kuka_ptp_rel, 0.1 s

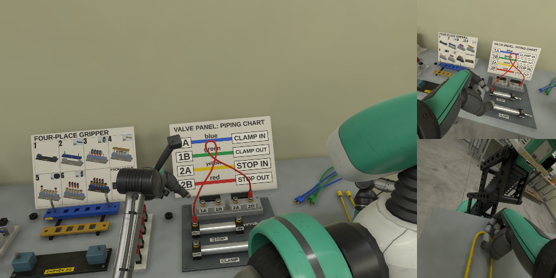R joints 27 58 -42 105 91 -100 -107, 296 -255 856, -4 -6 -100, -81 59 -1, 0, tips 18 38 107, 19 54 108, 6 43 74, -10 40 65, -21 39 59. L joints -9 62 43 132 85 -77 56, 396 293 1193, 17 -62 -77, -97 -26 0, 15, tips 15 -26 125, 15 -68 126, 7 -44 74, -10 -40 66, -21 -39 59. Torso joints 324. Base. Camera -272 415 1673, 85 -26 -45, -32 -95 -6

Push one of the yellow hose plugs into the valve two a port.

R: PTP_REL {A1 -0.02, A2 0.03, A3 0.01, A4 0.08, A5 0.00, A6 0.02, A7 0.04}
R: SET_little({little_x 1.0, little_y 0.0, little_z -0.2})
L: PTP_REL {A1 -0.02, A2 -0.07, A3 0.08, A4 0.02, A5 0.02, A6 -0.06, A7 -0.04}
L: GRIP(14.5)
